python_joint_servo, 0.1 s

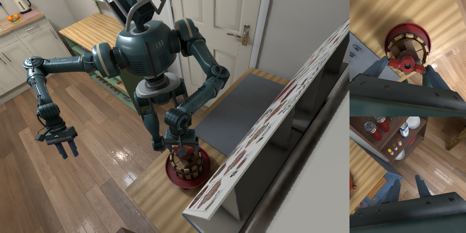R joints 40 105 -47 120 81 -53 33, 407 -469 1059, 49 -6 -87, -13 -99 0, 40. L joints 80 7 -72 64 74 -100 32, 543 16 1028, 0 0 -100, -38 -93 0, 101. Torso joints 459. Base. Camera 924 -15 1701, -64 5 -76, 26 95 -16
right.servo_j([0.691, 1.832, -0.814, 2.088, 1.419, -0.923, 0.572])
right.gripper.move(0.040)
left.servo_j([1.400, 0.116, -1.262, 1.124, 1.287, -1.753, 0.567])
left.gripper.move(0.101)
torso.move(0.459)
base.move(0.000, 0.000, 0.000)

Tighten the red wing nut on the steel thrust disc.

left.servo_j([1.400, 0.116, -1.263, 1.124, 1.288, -1.752, 0.558])
left.gripper.move(0.061)
